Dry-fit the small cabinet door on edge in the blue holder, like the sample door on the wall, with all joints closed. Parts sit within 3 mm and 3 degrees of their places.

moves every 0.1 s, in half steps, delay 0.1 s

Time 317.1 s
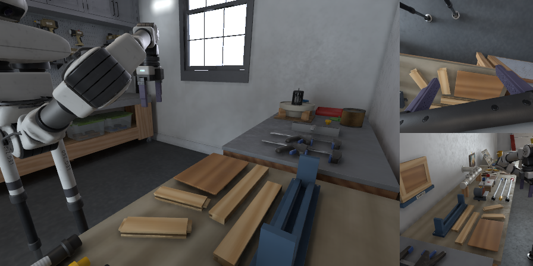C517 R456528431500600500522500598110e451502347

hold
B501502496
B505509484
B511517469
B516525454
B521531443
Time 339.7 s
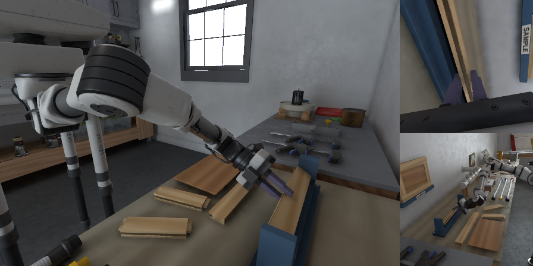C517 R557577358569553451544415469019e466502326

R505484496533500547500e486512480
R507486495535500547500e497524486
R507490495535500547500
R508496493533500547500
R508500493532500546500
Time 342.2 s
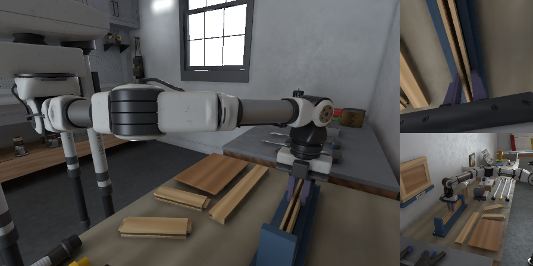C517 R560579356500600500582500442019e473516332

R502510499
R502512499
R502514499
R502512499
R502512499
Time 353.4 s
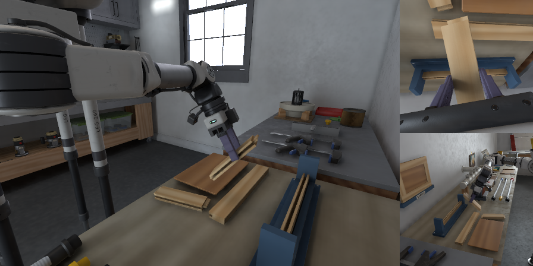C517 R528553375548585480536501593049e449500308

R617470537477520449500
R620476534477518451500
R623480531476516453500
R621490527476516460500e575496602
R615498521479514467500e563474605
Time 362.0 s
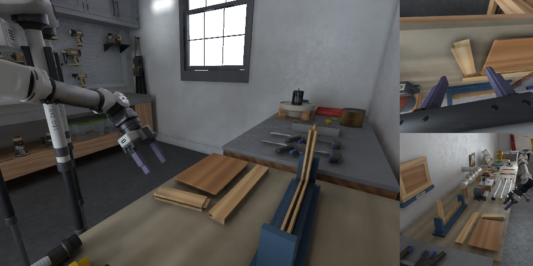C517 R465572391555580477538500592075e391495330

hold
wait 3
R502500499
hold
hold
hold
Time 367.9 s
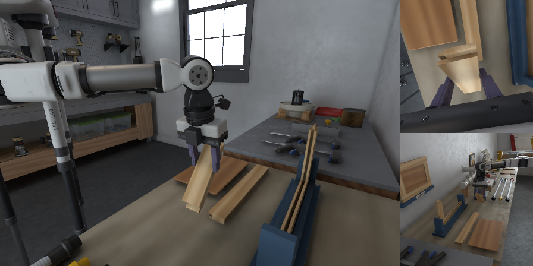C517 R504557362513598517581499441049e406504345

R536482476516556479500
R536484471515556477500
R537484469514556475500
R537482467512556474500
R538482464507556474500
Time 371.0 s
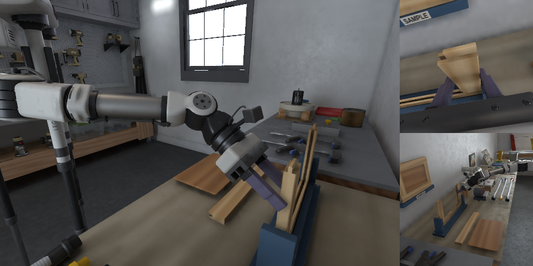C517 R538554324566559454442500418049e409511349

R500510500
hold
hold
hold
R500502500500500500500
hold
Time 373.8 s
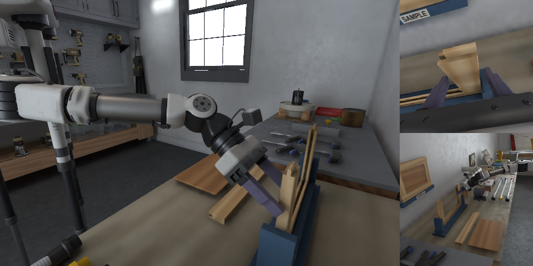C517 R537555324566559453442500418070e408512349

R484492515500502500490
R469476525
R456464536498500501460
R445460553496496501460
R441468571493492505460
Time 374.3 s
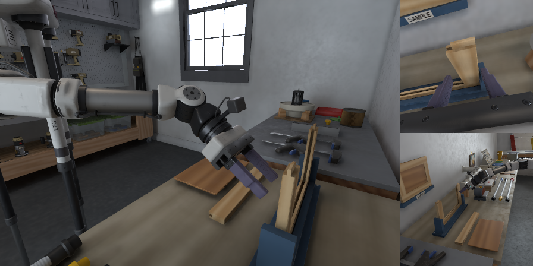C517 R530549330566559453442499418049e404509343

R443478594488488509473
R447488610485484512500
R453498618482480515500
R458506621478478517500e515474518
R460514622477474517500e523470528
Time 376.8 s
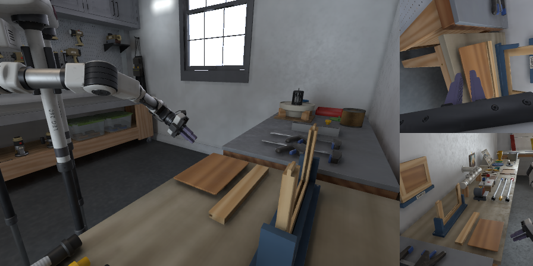C517 R494575464573558464548419466015e424505407

hold
R500504487496502495500
R496510474489506487500
R487522454478510476500
R481530439471512468500
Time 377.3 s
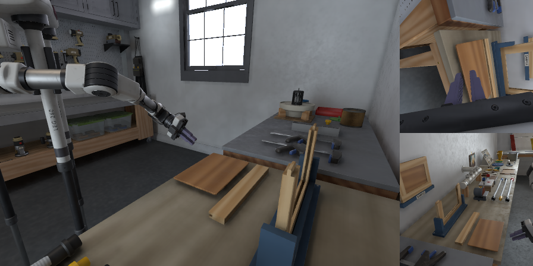C517 R493577461576551459542414470015e424505407

R478536429468514467500
R481540428472512470500
R489544438481508479500
R502544448489506489500
R512536463
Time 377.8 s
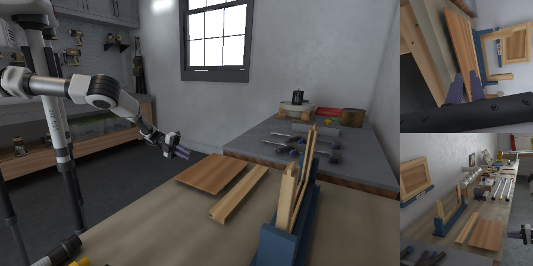C517 R489587444580521444517402487015e423515411

R521524475497500499500
R525512482
R527504481500500500500
R526502484
R524502485499500496500
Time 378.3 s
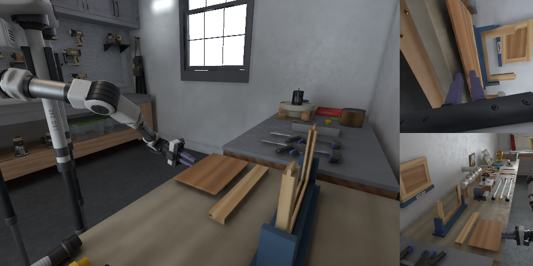C517 R495591437580519443516402489015e422519409

R519498489494500489500
R515496490487500483500
R509496496487500482500
R502496499490500485485
R498498501495500491500
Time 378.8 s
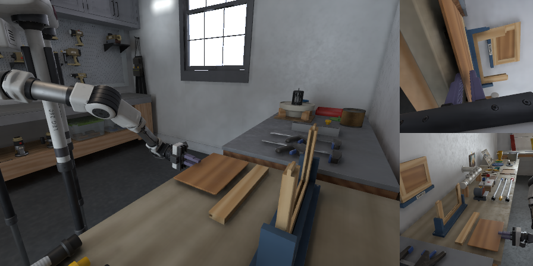C517 R499591435581505442504400497015e421523412

R500500500497500497500
hold
hold
R500498500
hold
hold
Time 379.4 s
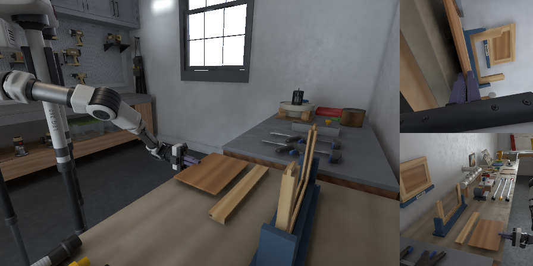C517 R499591435581502442502400499006e421525413

R496484501
R491466505
R488440507499500498500
R484422508
R486404508
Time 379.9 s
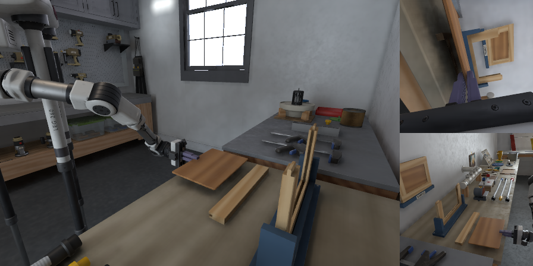C517 R497584436581503442502400499005e422519411

R488398507499500498500
R491396505
R492398507
R495404508
R496414508
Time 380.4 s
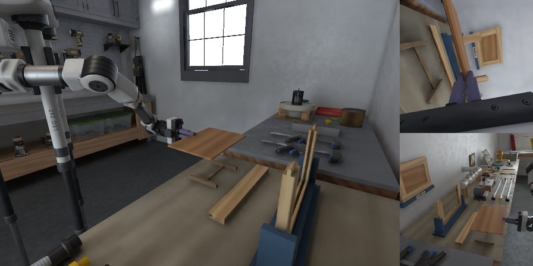C517 R494559438582502442502400498005e424500406

R497434503
R498454501
R498476501
hold
hold
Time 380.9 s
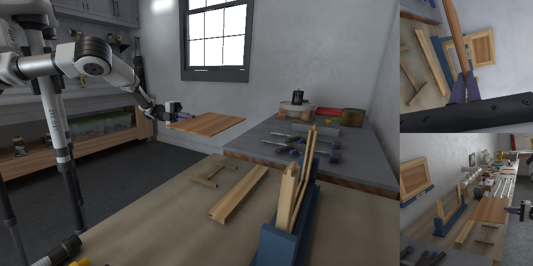C517 R494543439581502442502400499005e422489403

hold
B503501503
B512503513
B526506528
B539510543
B550514555
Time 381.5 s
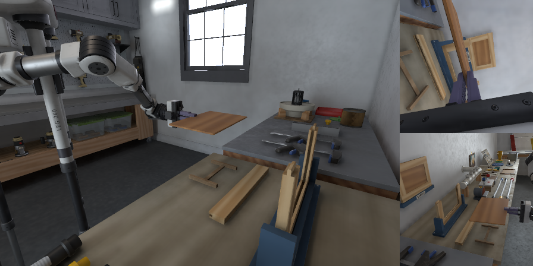C517 R497543443584502445501400499005e428489404

B557517563
B561518568
R502500499499500498500 B561519569
B559518566
B553516559
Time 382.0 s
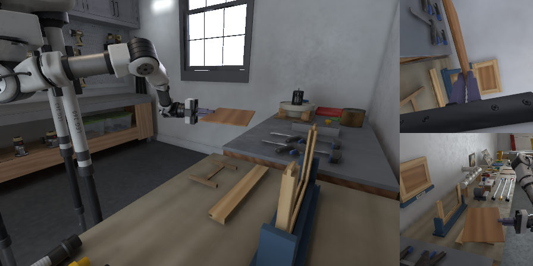C517 R517543466594502465502400499005e458489413

B544512550
B533509538
B520505523
hold
hold
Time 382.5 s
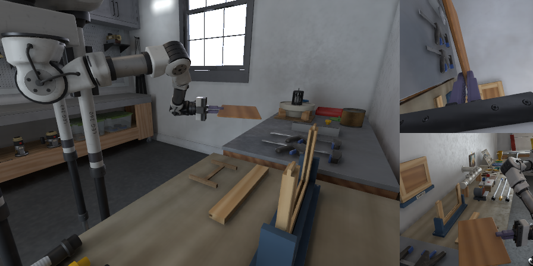C517 R529544486598502481502400499005e479489424

hold
hold
hold
hold
hold
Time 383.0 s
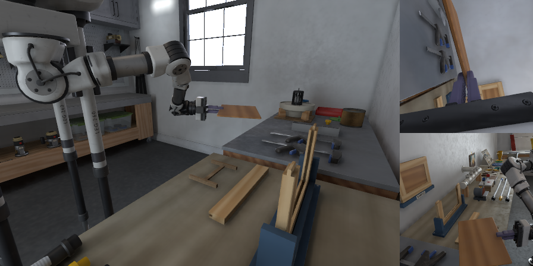C517 R528543486598502481502400499005e478489424

hold
R502498495500502500500
R509496484501504502500
R516492468501508504500
R523490453501514508500e514492465
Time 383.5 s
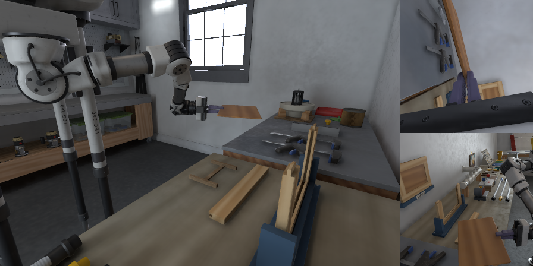C517 R529543485598503480503400499005e479489423

R526486439502518510500e518492452
R530482427504520511500e522490438
R532478415506520515500e520480428
R531472407506520517500e518476418
R527466400507520519500e516476411
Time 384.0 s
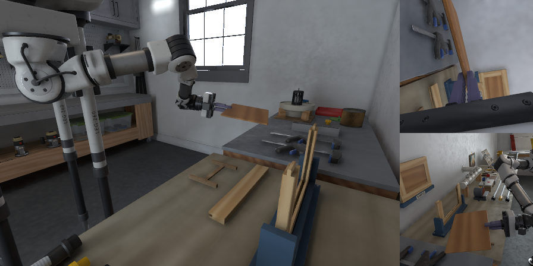C517 R536539468593514466513401495005e484486409

R523462395510522520500e510472402
R517456393510520522500e503468394
R510452391512518521500e495466391
R504450392512514521500e488468389
R498446394512512521500e479466388
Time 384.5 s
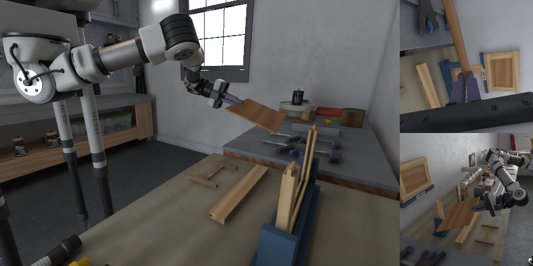C517 R541529440581536453531407482005e485478383

R491442397513510523500e469466390
R484440401514508520500
R477440406514506520500
R473440410513506518500
R466444416511504519500
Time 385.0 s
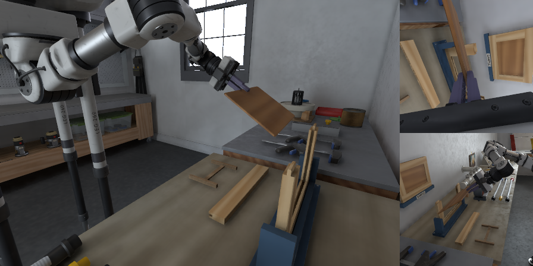C517 R538514414567557453547418467005e477469354

R464446422511502517500
R461448429510500515500
R462452438509500514500
R462458446509500514500e451484450
R464464456507500512500e455484459
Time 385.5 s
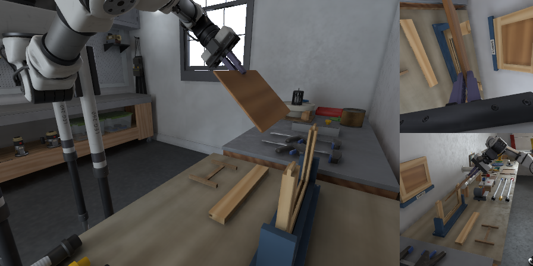C517 R529500394557572460558430458005e462465334

R470470464505500509500e461486470
R475478473505500507500e470492477
R482484481e479494484
R489490489501500502500e488496492
R496496495e495498498
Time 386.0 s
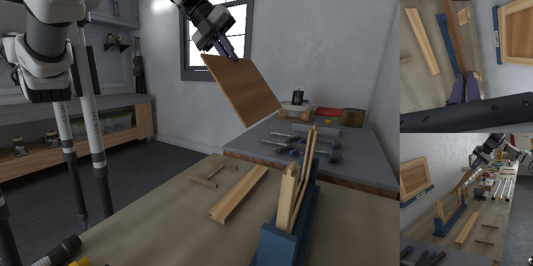C517 R521493385551578464564438455005e453462326

hold
hold
R500498500500500500500
R500500500
R508502493
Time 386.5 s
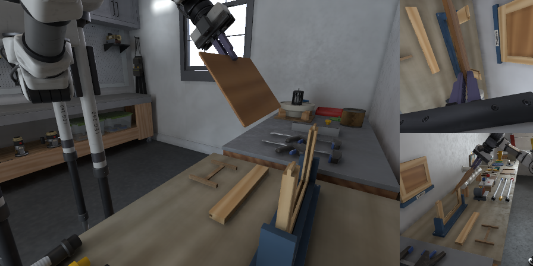C517 R521493384550579464564438455005e452462325

R518504485
R537506473
R552508468
R559512463
R558512461
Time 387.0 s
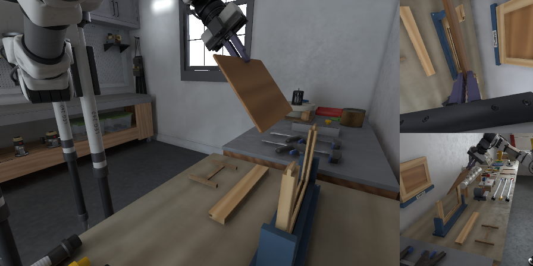C517 R529495379550579464564438455005e453464324

R551516464
R540518470
R527522481
R515522490
R507516495
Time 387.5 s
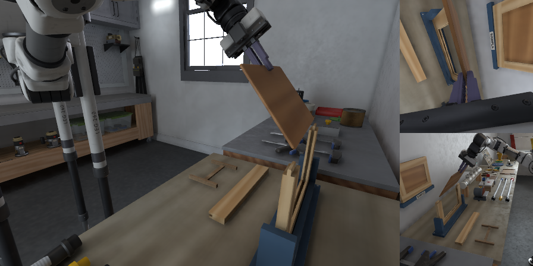C517 R540500371550579464564438455005e454468323

R501510497
hold
hold
R500500500
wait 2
R500502500
R500504500
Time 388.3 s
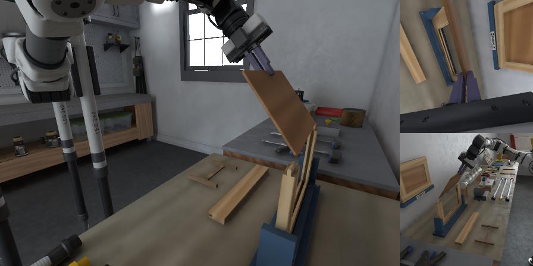C517 R540502370550579464564438455005e454469322

R500508500
R500508500
R500508500
R500506500
R500508500
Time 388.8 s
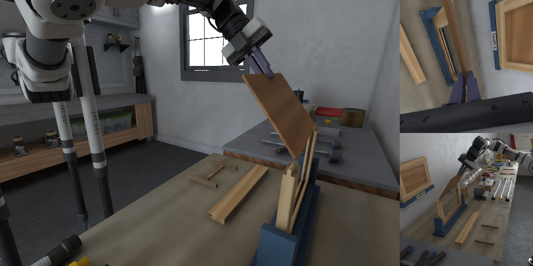C517 R541504370550579464564438455005e455470322

R500508500
R500508500
R500508500
R500508500
R498508501
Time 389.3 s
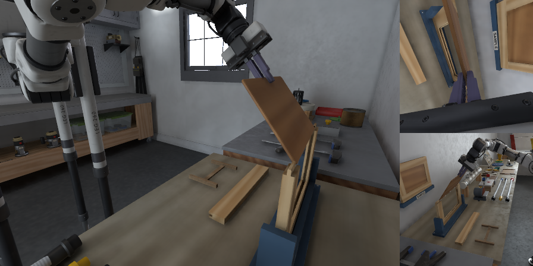C517 R541506370550579464564438455005e455471321

R498508501
R500508500
R500498500
hold
hold
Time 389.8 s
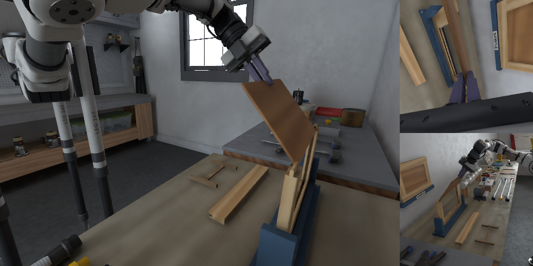C517 R540508370551578464564438455005e455471321

hold
hold
hold
R513490489508500510500
R528480477517500522500
R545472466524502536500
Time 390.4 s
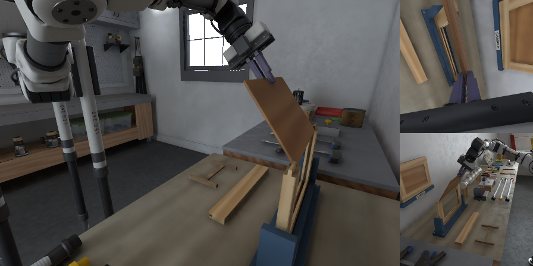C517 R542506369546582467567443453005e455471321

R555470460529502543500
R556478462531500542500
R552488463527500537500
R547494467523500532500
R543500471521500526500
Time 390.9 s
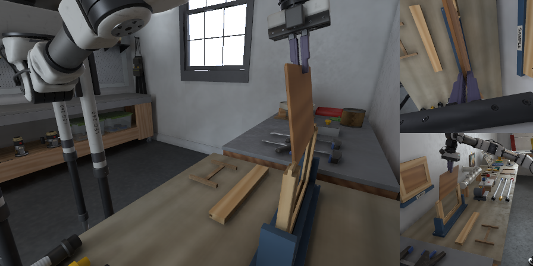C517 R555500360512599491581484443005e467473333

R532502477516502520500
R514502486507502512500
hold
hold
R501498497499500498500
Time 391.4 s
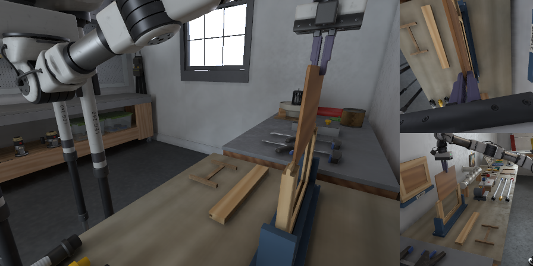C517 R560501356499600500582501442005e477474349

hold
R500500500
R500504500
R500508500
R500510500
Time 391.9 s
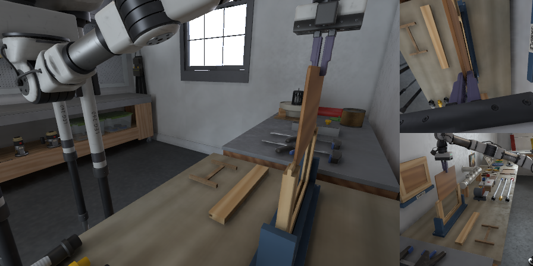C517 R561501356500600500582500442005e476475348

R500508500
R500504500
hold
hold
R500508500
R500518500
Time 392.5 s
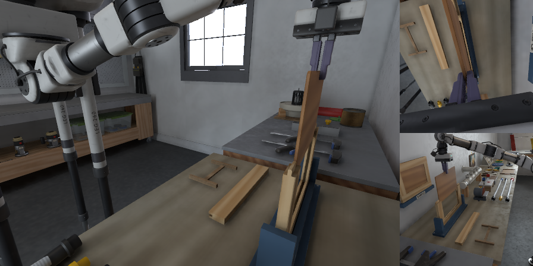C517 R561503356500600500582500442005e476476347

R500534500
R502550499
R502566499
R499576498
R499582498
